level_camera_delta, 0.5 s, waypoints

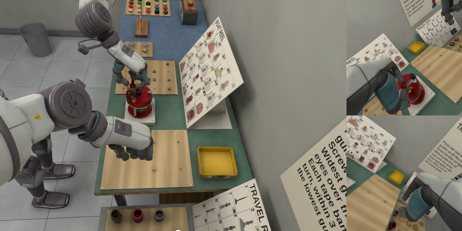R -62 539 285, 0 100 0, 100 0 6, 11, tips 22 36 153, 23 80 155, 9 55 92. L -104 584 596, -2 100 -1, -99 -1 17, 10, tips 24 -36 133, 26 -80 135, 9 -54 92. Base. Camera 728, 6 78 62, 100 -8 0

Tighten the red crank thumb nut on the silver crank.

R500500500500500500501t499500500i500500500m500501500 L497501500502414499497t500496500i500503500m500500501 B500500500
